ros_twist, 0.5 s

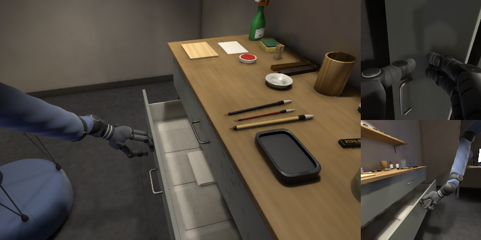R 754 -219 163, 74 0 -67, 67 0 74, 18, tips 0 -22 177, 15 19 177, -15 19 177. Camera 738 -970 890, 17 77 -61, 97 -23 -2

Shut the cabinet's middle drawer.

twist: {linear: {x: 0.175, y: -0.001, z: 0.010}, angular: {x: -0.01, y: -0.15, z: 0.00}}
gripper: {position: 0.023}
thumb: {thumb_x: 0.000, thumb_y: 0.000, thumb_z: 0.000}
index: {index_x: 0.000, index_y: 0.003, index_z: 0.000}
middle: {middle_x: 0.000, middle_y: 0.003, middle_z: 0.001}
